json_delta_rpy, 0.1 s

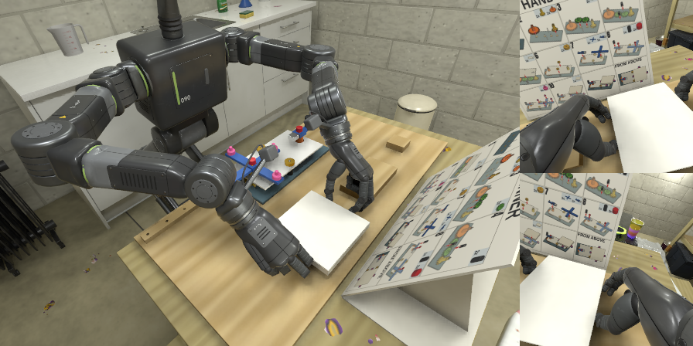R 676 -216 44, 1 39 -92, 99 -16 -6, 40, tips 14 19 124, 23 75 125, 6 74 125, -10 40 66, -21 39 59. L 678 -41 45, -1 -39 -92, -99 -13 6, 40, tips 14 -19 124, 23 -74 125, 6 -74 126, -10 -41 66, -22 -40 59. Base. Camera 879 -467 519, -57 52 -64, 72 69 -8

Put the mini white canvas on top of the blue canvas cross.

{"right": {"position": {"x": 0.0, "y": 0.5, "z": 7.6}, "grip": 0.43}, "left": {"position": {"x": 0.0, "y": 0.1, "z": 8.0}, "grip": 0.42, "index": {"index_x": 1.1, "index_y": -0.1, "index_z": 0.8}}}
